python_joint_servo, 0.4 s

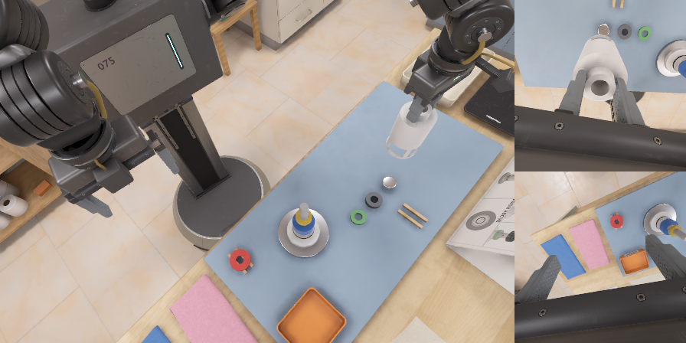R joints 140 17 -103 102 -84 47 172, 441 -124 430, 0 0 -100, 0 100 0, 110. L joints 135 30 -143 80 -71 42 -51, 574 392 324, 0 0 -100, 0 -100 0, 35. Torso joints 800. Base. Camera 737 -41 840, -44 17 -88, 57 81 -12
right.servo_j([2.445, 0.290, -1.791, 1.772, -1.460, 0.826, 3.005])
right.gripper.move(0.110)
left.servo_j([2.357, 0.528, -2.495, 1.400, -1.243, 0.727, -0.892])
left.gripper.move(0.035)
torso.move(0.800)
base.move(0.000, 0.000, 0.000)

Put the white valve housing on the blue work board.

left.servo_j([2.275, 0.628, -2.554, 1.291, -1.231, 0.671, -1.070])
left.gripper.move(0.028)
